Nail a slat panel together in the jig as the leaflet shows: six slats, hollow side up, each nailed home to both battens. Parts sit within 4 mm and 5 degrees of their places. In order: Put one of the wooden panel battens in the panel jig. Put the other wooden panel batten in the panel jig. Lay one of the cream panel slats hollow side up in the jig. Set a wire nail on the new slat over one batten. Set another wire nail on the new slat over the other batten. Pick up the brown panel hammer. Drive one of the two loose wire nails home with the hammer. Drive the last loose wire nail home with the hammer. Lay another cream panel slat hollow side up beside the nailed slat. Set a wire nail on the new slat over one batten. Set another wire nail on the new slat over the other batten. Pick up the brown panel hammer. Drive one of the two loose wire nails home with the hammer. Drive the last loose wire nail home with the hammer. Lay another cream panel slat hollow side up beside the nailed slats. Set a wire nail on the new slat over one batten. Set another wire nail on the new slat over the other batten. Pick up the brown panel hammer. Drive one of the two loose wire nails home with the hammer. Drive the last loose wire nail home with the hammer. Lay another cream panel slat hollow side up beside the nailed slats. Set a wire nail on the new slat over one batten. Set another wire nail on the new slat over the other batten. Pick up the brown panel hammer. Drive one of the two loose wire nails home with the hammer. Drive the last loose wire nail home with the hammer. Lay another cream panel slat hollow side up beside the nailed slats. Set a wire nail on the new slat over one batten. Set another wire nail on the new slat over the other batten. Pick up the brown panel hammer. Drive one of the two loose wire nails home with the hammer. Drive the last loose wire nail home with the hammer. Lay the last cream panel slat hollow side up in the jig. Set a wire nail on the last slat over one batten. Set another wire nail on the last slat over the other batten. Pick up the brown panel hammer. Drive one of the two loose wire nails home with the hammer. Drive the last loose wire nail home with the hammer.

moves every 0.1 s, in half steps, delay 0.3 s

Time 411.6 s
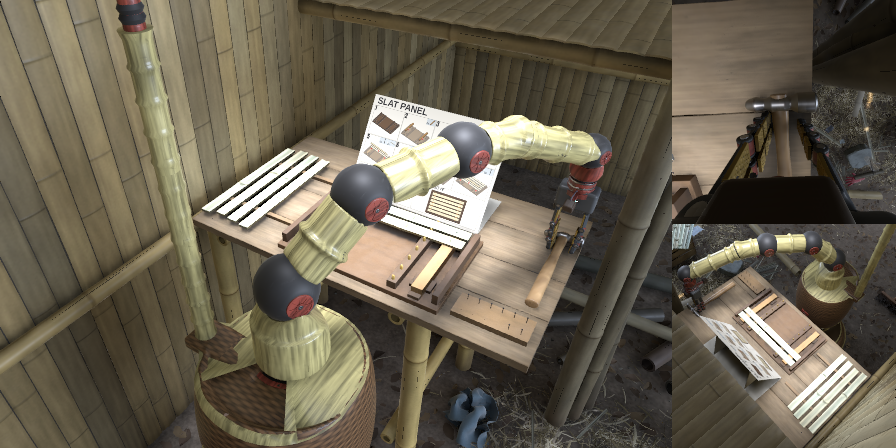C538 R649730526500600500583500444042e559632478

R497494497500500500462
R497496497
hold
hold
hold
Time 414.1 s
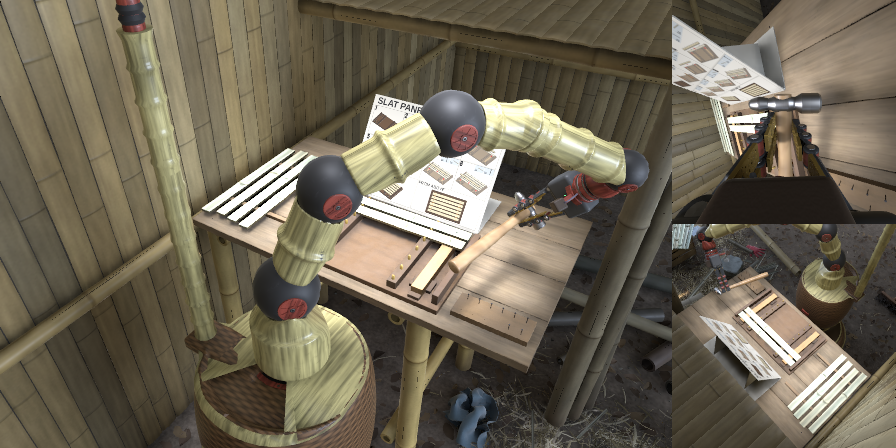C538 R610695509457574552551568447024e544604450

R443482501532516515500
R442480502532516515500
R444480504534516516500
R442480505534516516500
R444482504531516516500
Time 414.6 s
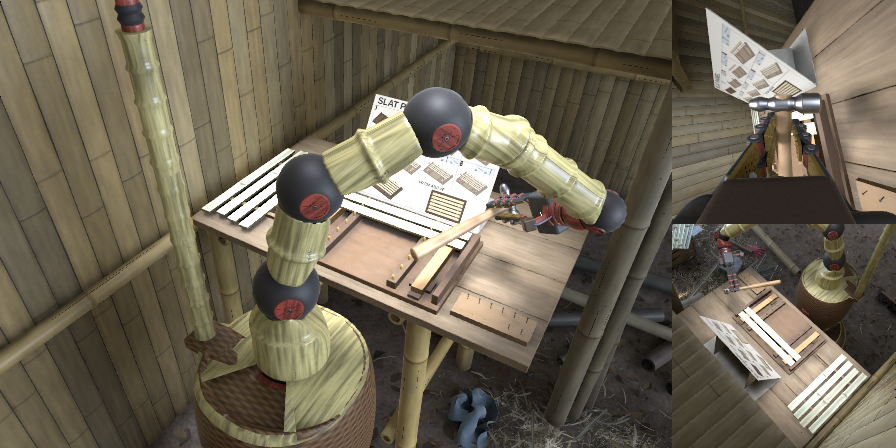C538 R596691509459549577533586463024e537600443

R442482502531516516500
R444482504532516515500
R444482504532516515500
R445482502532514515500
R445482502531514514500
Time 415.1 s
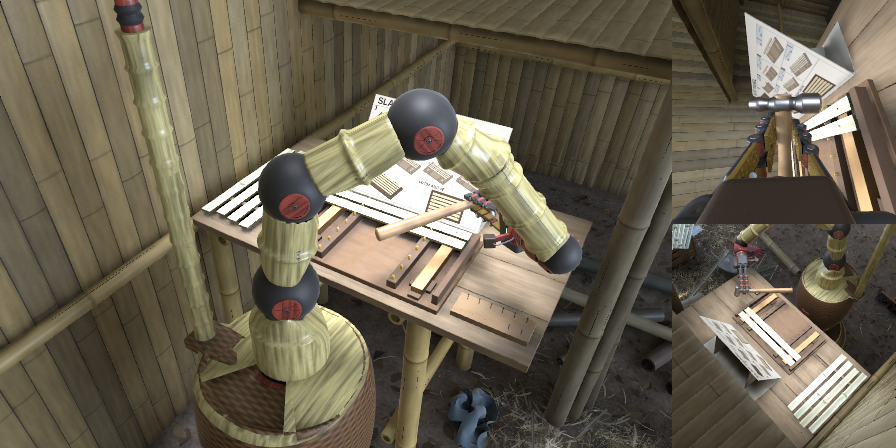C538 R582687510466522591518597483024e530599439

R448484502531514514500
R456486501525512511500
R470490500517508507500
R484492500
hold
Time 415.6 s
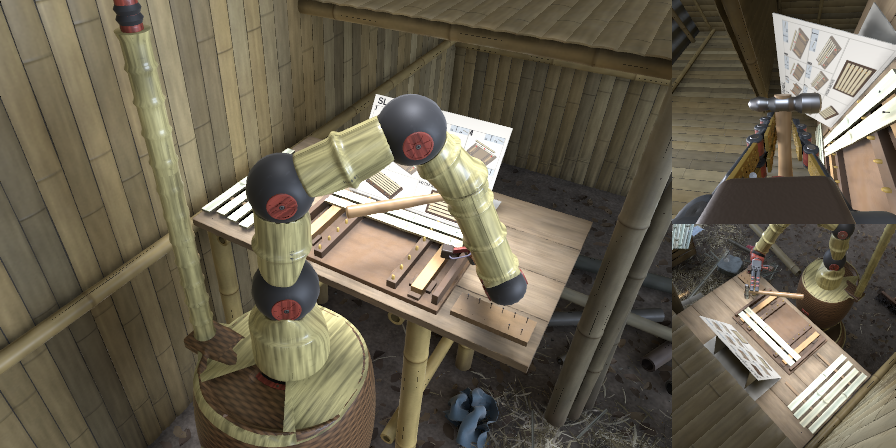C538 R567683512481488598503599512024e527601439

hold
hold
hold
hold
R497494500501500501500
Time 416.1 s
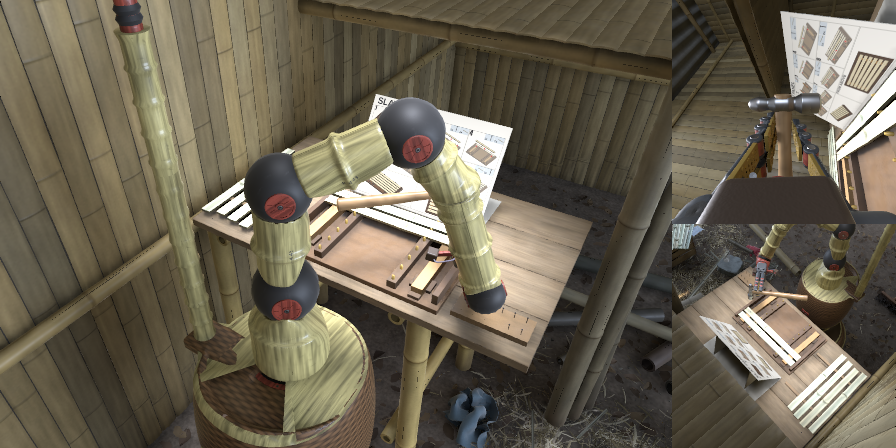C538 R563683512485481597500598520024e527602439

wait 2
R497500503
R498526509496500499500
R500638524468500493500
R498712533450502493500
R498552506489502501500
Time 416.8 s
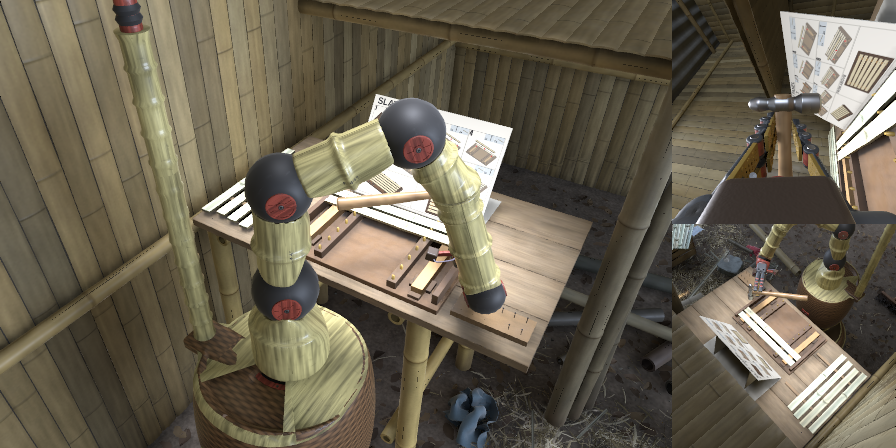C538 R563683512485481597500598520024e528603439

R496358478530500505500
R494448489503500500500
R490628515468500493500
R501544508496500502500
R505362483532500507500
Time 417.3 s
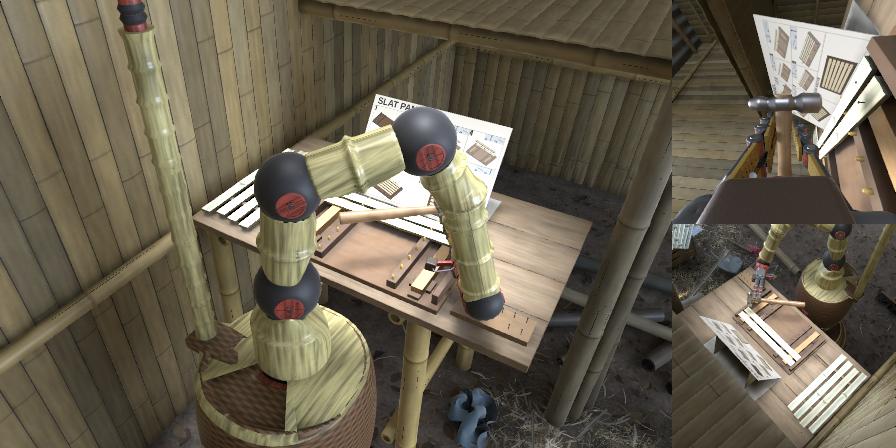C538 R564692514485488598501599512024e532607441

R495448490504500501500
R485626514468498493500
R496544507497500500500
R503364481534500506500
R496450489504500501500
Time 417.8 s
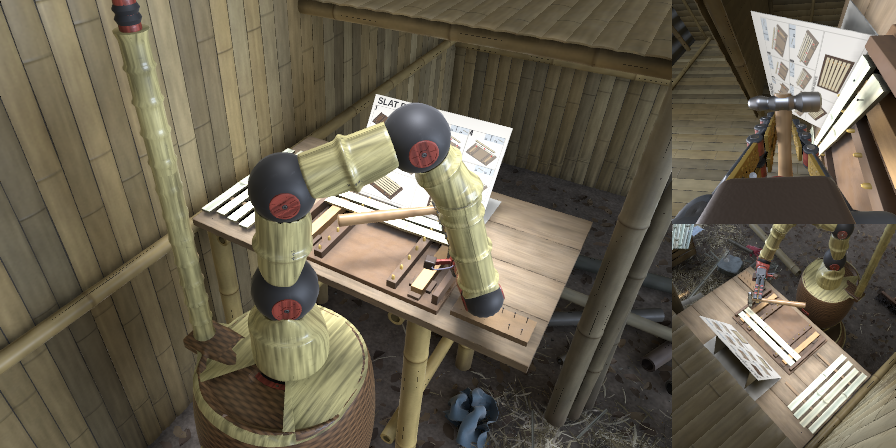C538 R562701515485497599503600504023e530605440

R488628514468498493500
R496544507497500500500
R503364481532500507500
R495450490504500501500
R487628515468498493500
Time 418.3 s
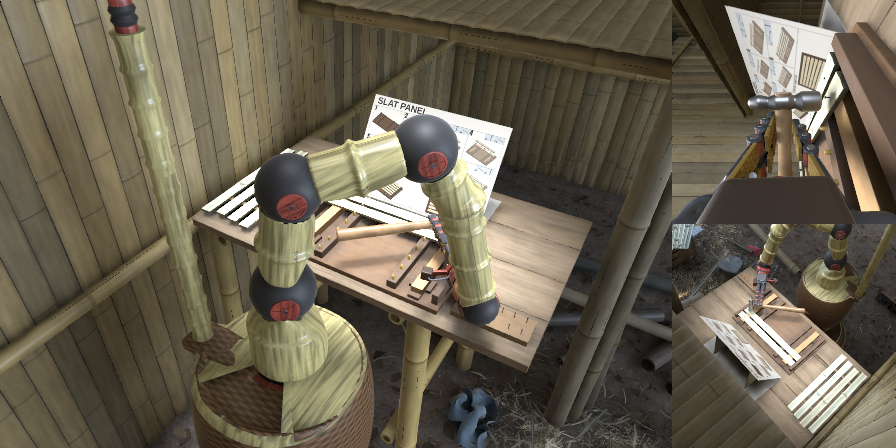C538 R562707515485500599504600501023e535611442

R496546507497500500500
R503364481532500507500
R495450490504500501500
R487628515468500493500
R496546507497500500500
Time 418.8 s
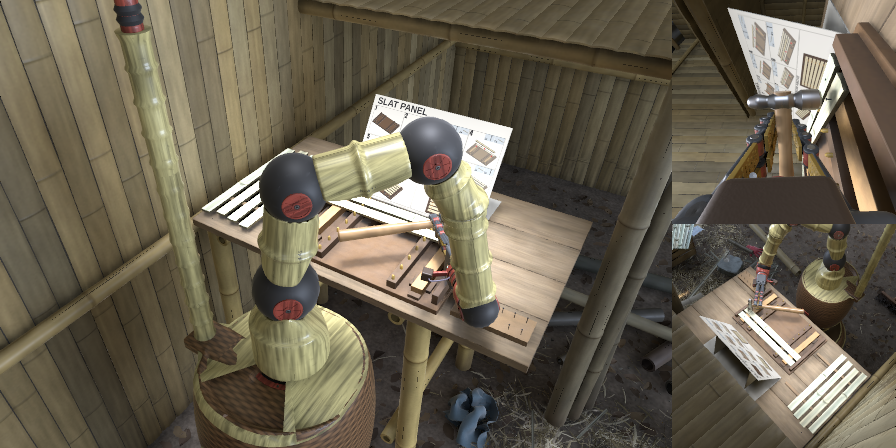C538 R563702515486493599502600507023e536612442

R503364481533500505500
R496452489504500501500
R487628515468498493500
R498544509496500502500
R505364483532500507500
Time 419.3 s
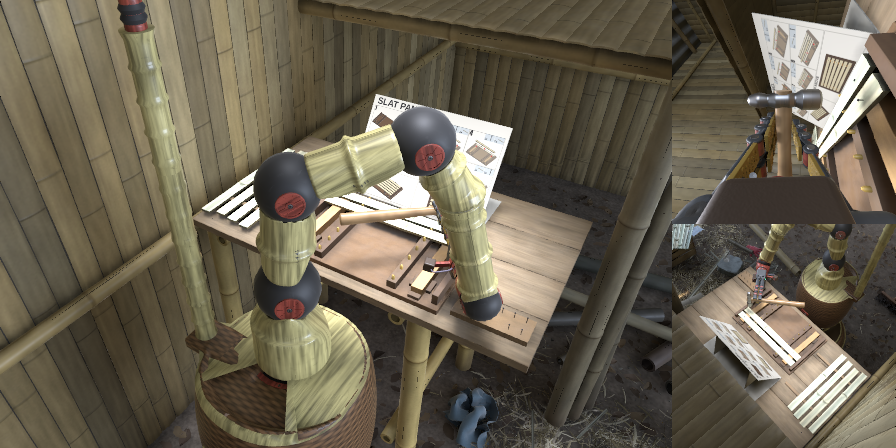C538 R563696514486490598501599510023e531607440

R495450490506500502500
R487628515468498493500
R496544507497500500500
R503362481533500505500
R496448489503500500500
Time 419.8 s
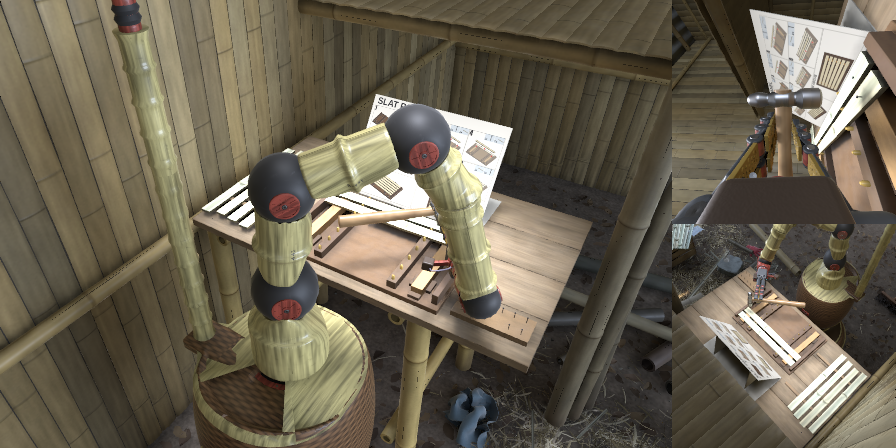C538 R561702515485497599503600504023e530605440

R487628515468498493500
R496546507496500502500
R503364481533500505500
R496448489503500500500
R487626515468498493500
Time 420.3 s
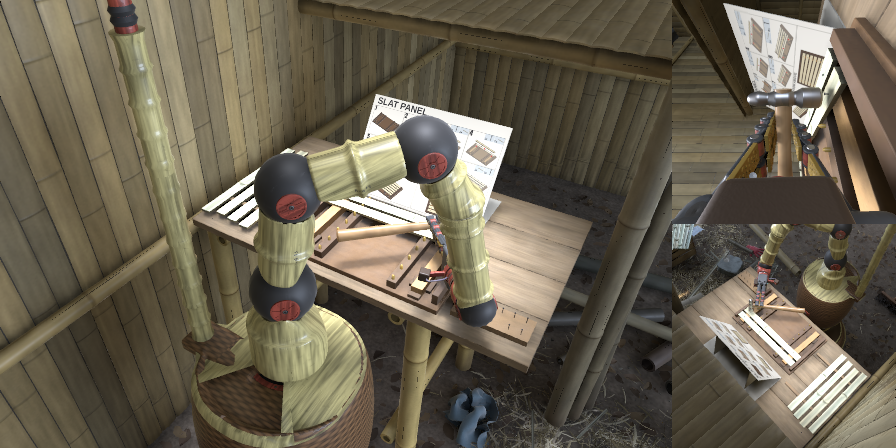C538 R561711516484499599504600502024e535611442

R496542507496500502500
R503340479537500506500
R497314468536500505500
R487414481
R499486499
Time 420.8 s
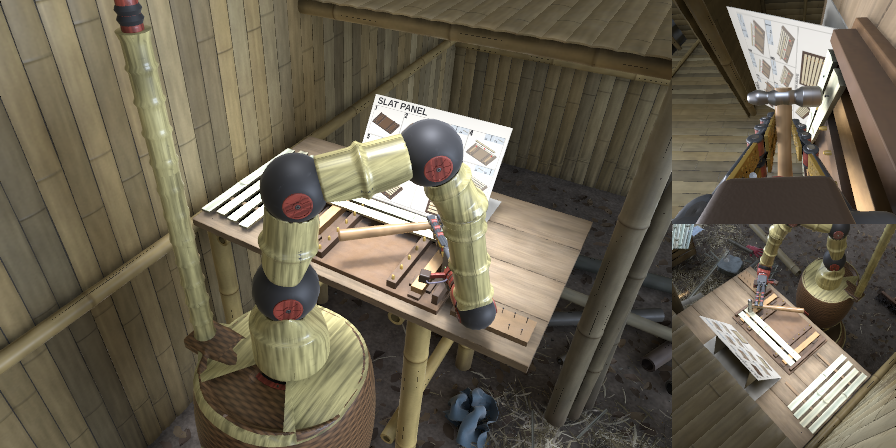C538 R562703515486492599501600508023e536613442

R504498504
hold
hold
hold
hold
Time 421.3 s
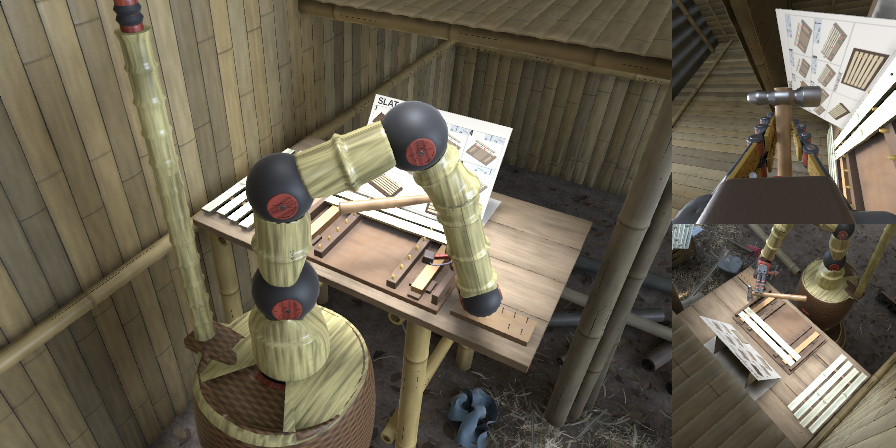C538 R562686512485480597499598520023e529604440

hold
hold
hold
R495494503497498497500
R495514509489498498500
R496626523464500495500
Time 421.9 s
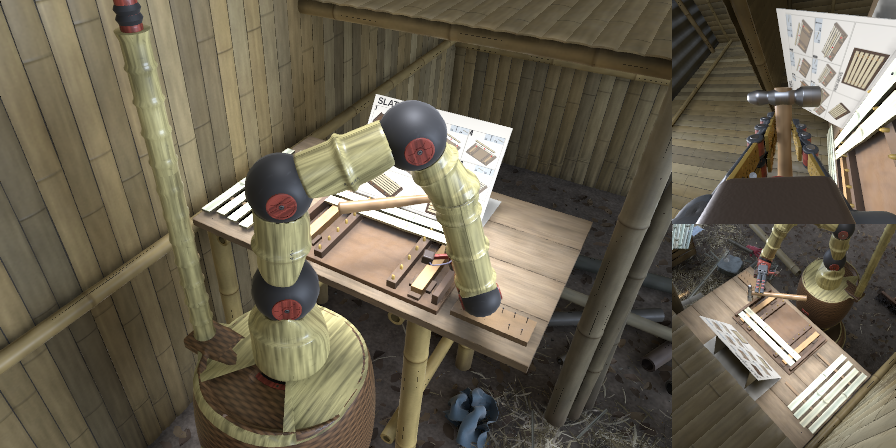C538 R561685512485480597500598520023e528604440

R496708529448502492500
R498552506489502498500
R499358480530500505500
R495448490503500500500
R488630514468500493500
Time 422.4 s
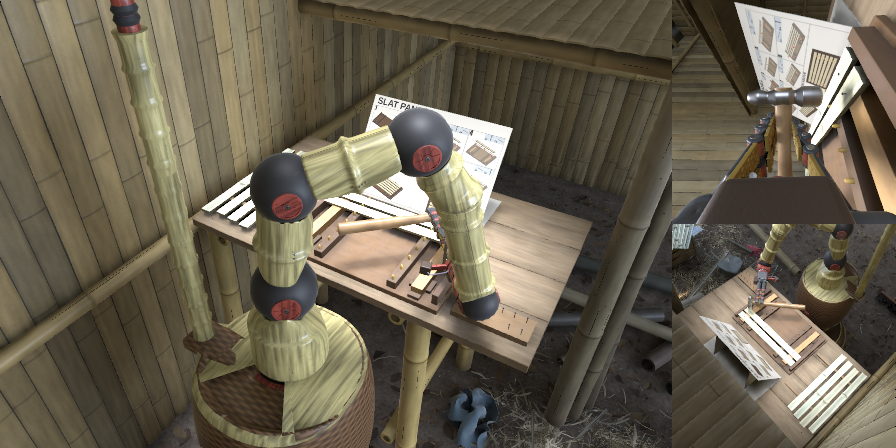C538 R561708516484502599503600499023e534610442

R499546507496500502500
R503362484532500507500
R496448489504500501500
R487628512471500493500
R496544507497500500500
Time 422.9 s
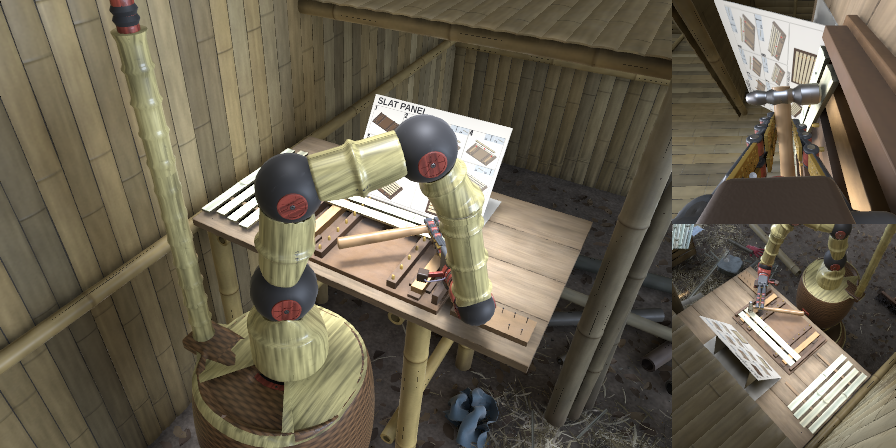C538 R561708516485500599503600500023e534610442

R503362484532500507500
R498446490503500500500
R487626512470498492500
R496542507497500500500
R503360484532500507500
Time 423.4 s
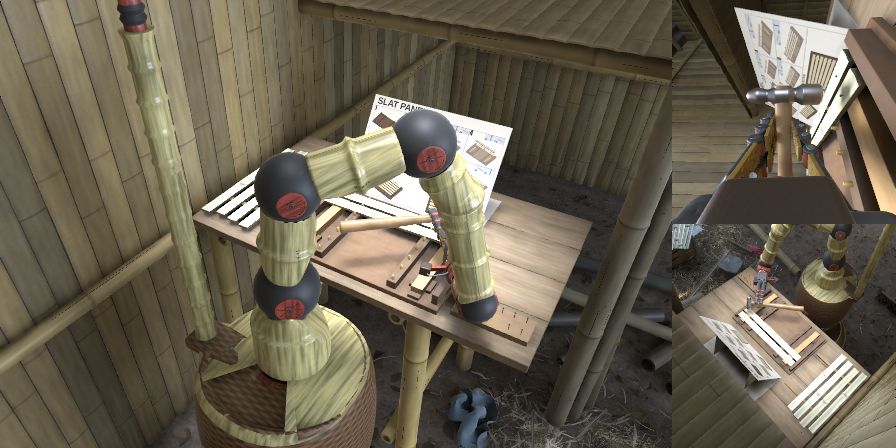C538 R562697515486493599501600507023e529605440

R498446490504500501500
R487626512470500492500
R498544506497500500500
R503360484532500507500
R498446490503500500500
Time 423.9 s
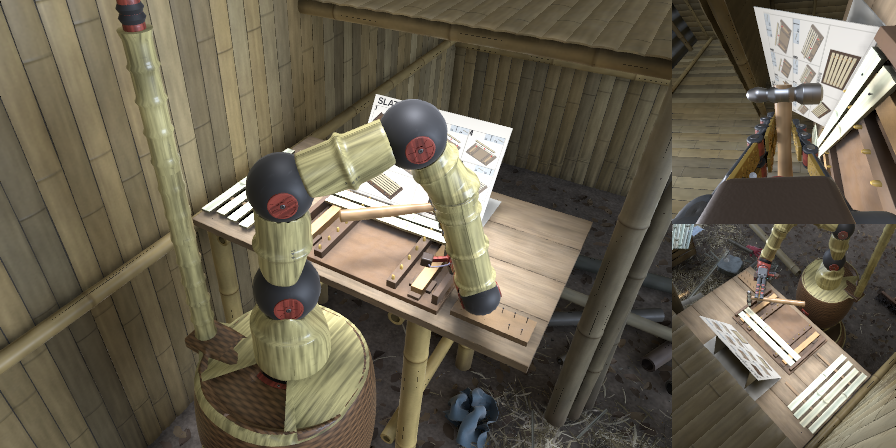C538 R560697514485496599503600504023e528604440

R487624512470500492500
R498542506497500500500
R503360484532500507500
R498446490503500500500
R487626512468500493500
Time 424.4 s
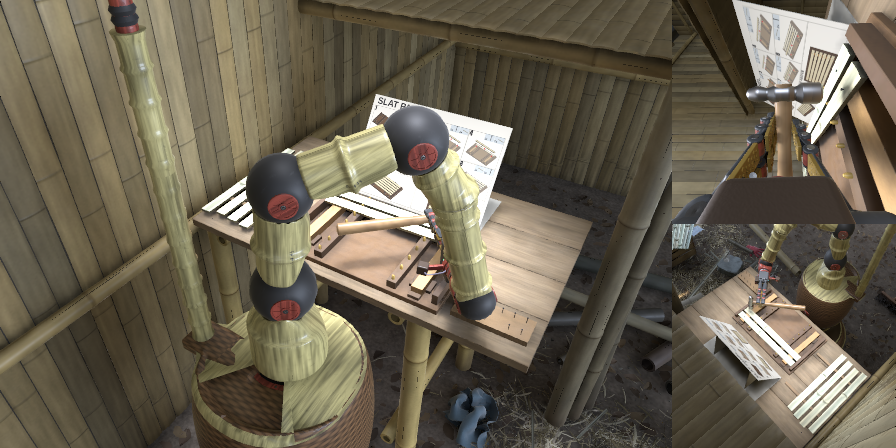C538 R559703515484500599504600501023e533610442

R498542506497500500500
R503360484533500505500
R498446490503500500500
R487626512468500493500
R498542506496500502500
